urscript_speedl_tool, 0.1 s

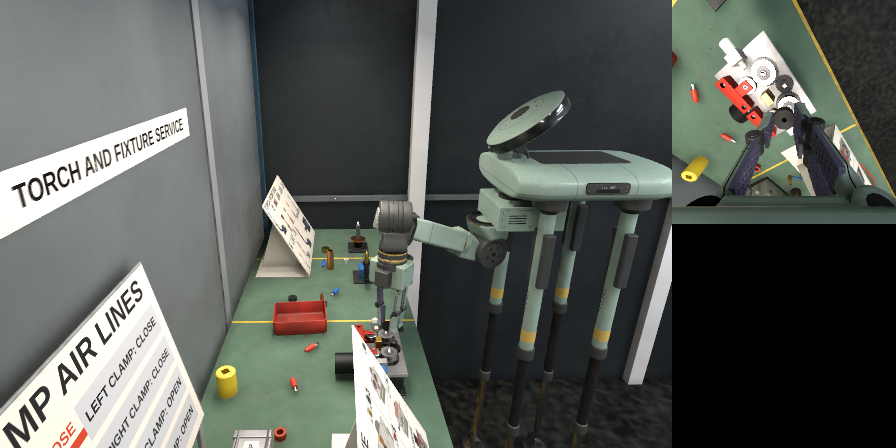R 114 562 868, -3 100 -4, 81 0 -58, 25. Base. Camera 730, 0 35 94, 100 1 0

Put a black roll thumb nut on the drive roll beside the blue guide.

speedl(in_tool([-0.014, 0.025, 0.085, -0.01, 0.18, -0.32]), a=5)
rq_move(223)
set_base([0.000, 0.000, 0.00])
